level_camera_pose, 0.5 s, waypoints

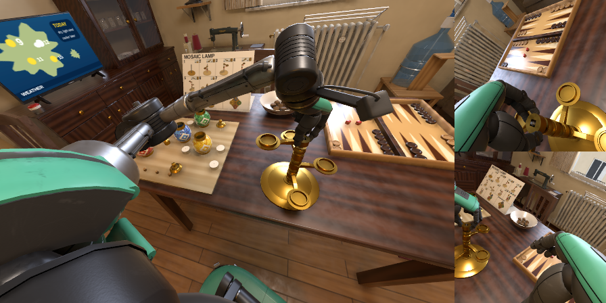R 434 130 134, -36 92 13, -12 -19 98, 96, tips 15 -12 123, 21 106 124, 4 106 125, -13 107 122, -28 104 102. L 160 268 284, -7 100 6, -80 -2 -60, 20, tips 15 -27 124, 25 -63 126, 6 -61 125, -10 -43 56, -22 -42 51. Base. Head 35 37. Camera 477, -8 72 69, 99 11 0
R609533283464592513488481598096t500500500i500500500m500500500r500500500l500500500 L540567321493600506420498440020t500500500i500500500m500500500r500500500l500500500 B500500500 E500500

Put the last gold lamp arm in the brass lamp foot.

R608533284464592514490482598096 L540570321493600506420498440006t503467487i496520492m499513494
